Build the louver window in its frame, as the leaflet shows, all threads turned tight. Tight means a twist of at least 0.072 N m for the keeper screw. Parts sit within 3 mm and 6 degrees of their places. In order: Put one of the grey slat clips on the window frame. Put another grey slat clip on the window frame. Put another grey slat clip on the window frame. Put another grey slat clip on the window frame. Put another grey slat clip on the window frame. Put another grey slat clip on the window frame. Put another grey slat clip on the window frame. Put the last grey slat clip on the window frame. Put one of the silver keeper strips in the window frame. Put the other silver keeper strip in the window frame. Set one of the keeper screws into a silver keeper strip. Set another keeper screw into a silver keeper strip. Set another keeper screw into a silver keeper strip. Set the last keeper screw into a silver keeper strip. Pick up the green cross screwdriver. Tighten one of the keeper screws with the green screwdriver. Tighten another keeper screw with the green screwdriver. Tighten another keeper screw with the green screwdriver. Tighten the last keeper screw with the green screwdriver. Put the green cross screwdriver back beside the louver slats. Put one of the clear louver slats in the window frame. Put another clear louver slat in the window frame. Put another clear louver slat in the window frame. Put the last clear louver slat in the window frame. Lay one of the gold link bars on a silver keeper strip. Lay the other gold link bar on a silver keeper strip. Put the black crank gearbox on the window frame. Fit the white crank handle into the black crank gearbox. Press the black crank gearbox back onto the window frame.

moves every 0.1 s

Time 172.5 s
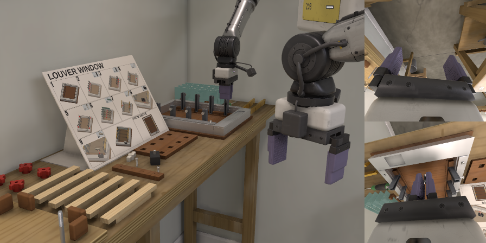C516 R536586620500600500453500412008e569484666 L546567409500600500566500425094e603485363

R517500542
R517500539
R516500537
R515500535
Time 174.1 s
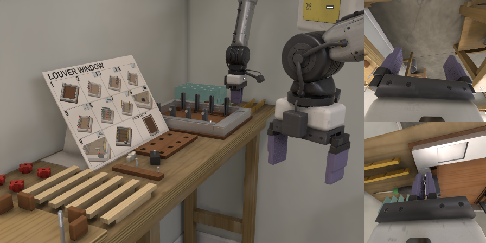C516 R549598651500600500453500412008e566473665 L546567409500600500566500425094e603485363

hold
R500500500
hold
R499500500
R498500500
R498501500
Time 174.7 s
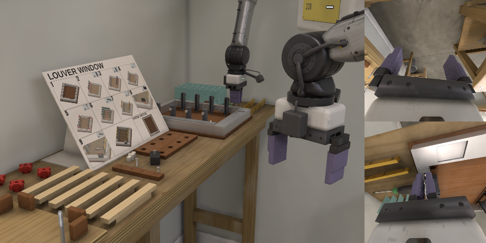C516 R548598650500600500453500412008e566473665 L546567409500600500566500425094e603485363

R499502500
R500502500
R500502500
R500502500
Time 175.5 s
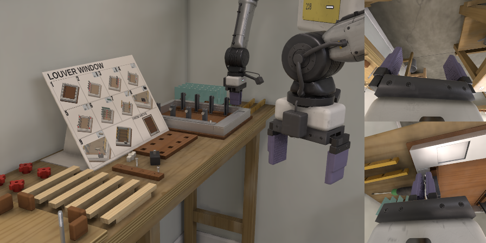C516 R548600651500600500453500412008e566475665 L546567409500600500566500425094e603485363

R500503500
R500502500
R500502500
R500502500
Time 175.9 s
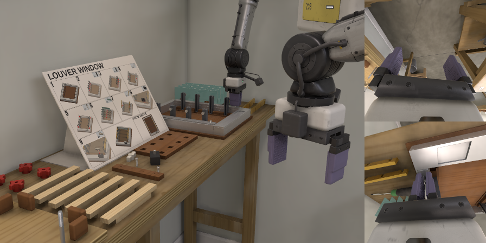C516 R548601651500600500453500412008e567476666 L546567409500600500566500425094e603485363

R500502500
R500502500
R500502499
R500502499
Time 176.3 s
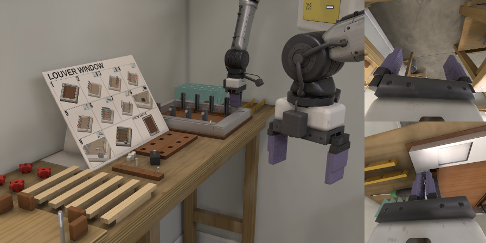C516 R548602651500600500453500412008e567477666 L546567409500600500566500425094e603485363

R500502500
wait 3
R500500499500500500507
hold
hold
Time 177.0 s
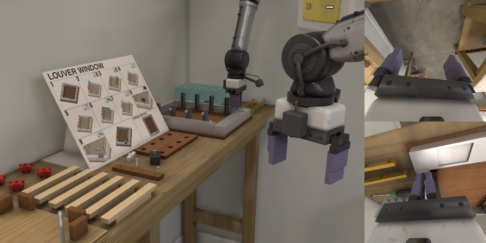C516 R548602651500600500453500412008e567478666 L546567409500600500566500425094e603485363

hold
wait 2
R500500501
hold
hold
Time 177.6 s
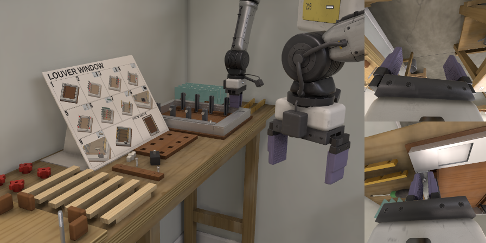C516 R548602650500600500453500412015e567478666 L546567409500600500566500425094e603485363

hold
R500492500
R500484499
R500474498
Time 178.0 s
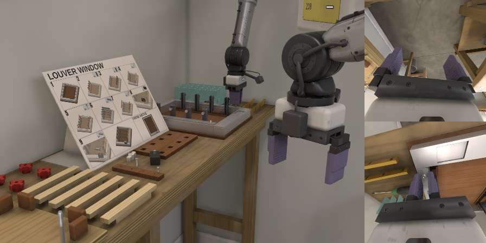C516 R548598650500600500453500412015e566474665 L546567409500600500566500425094e603485363

R498468493
R491474479
R484486465
R481495454
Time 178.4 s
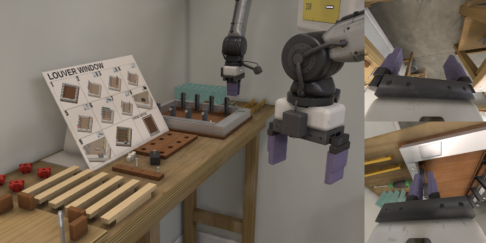C516 R544588640500600500453500412015e564466664 L546567409500600500566500425094e603485363

R479499452
R478500453
R479500453
R479499454
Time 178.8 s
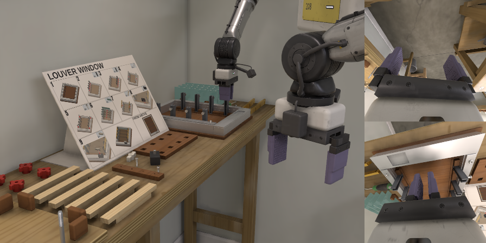C516 R536588622500600500453500412015e569482666 L546567409500600500566500425094e603485363

R479498454
R478499453
R478500452
R478500453
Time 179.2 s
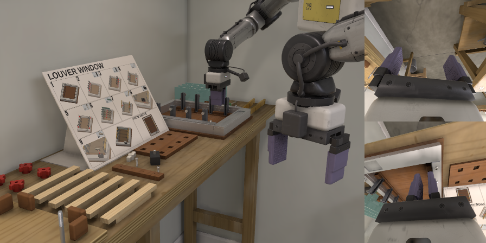C516 R526587599500600500453500412015e574513662 L546567409500600500566500425094e603485363

R479500454
R478501454
R476501452
R475502453
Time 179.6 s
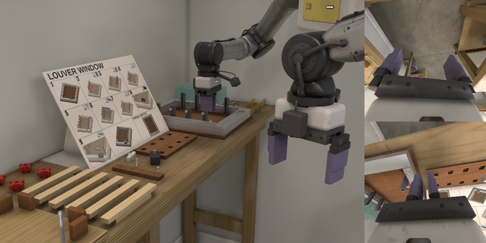C516 R516588579500600500453500412015e566539647 L546567409500600500566500425094e603485363

R475503455500500500505
R476504455
R476503454
R476502453
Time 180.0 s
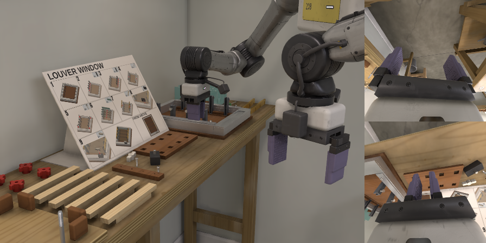C516 R505589560501600500453500412020e554552628 L546567409500600500566500425094e603485363

R475502453
R475502454
R477502454
R478501454
